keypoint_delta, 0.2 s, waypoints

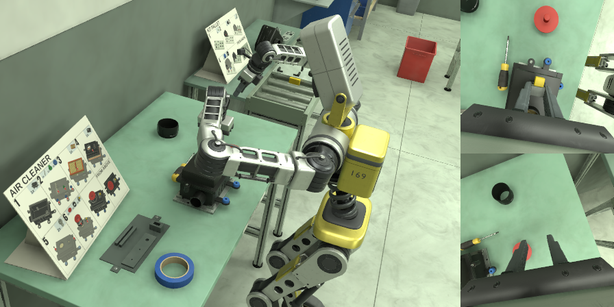R 131 855 1707, -36 91 19, 45 0 89, 39. L 52 902 1393, 9 97 22, 93 0 -36, 25. Base. Camera 1075, 6 56 83, 99 -11 0

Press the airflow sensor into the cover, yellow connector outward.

R500500500 L500505500491499504510499496 B500500500
